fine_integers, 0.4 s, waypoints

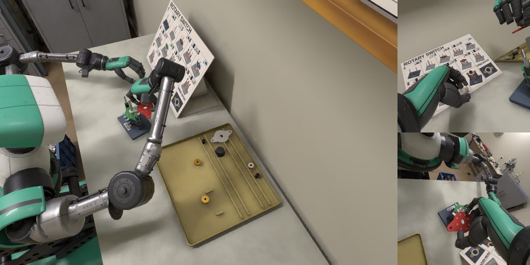R 532 -5 157, 0 0 -100, -61 79 0, 31, tips 15 16 110, 16 78 110, 7 45 63, -10 43 56, -22 42 51. L 570 224 78, 50 -43 -75, -75 22 -63, 20, tips 15 -30 124, 21 -64 125, 4 -65 125, -12 -65 122, -27 -67 109. Base. Camera 432 -577 806, 27 51 -82, 89 -45 2
53160,-467,15737,-10122,29718,48,3118,1549,1555,10970,1594,7811,11025,659,4534,6261,-1022,4280,5618,-2214,4173,5130,56962,22387,7789,-15549,22978,-10127,1970,1478,-2952,12430,2097,-6386,12525,406,-6458,12490,-1244,-6497,12166,-2736,-6706,10932,0,0,0

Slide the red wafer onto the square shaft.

50070,5689,15489,-13380,28394,28,1561,1607,2038,10887,1650,7396,10915,661,4536,6253,-1032,4301,5587,-2155,4141,5217,56901,22377,7856,-15543,22978,-10140,2001,1511,-3027,12358,2096,-6401,12529,408,-6318,12392,-1246,-6518,12169,-2732,-6704,10934,19,-6,3
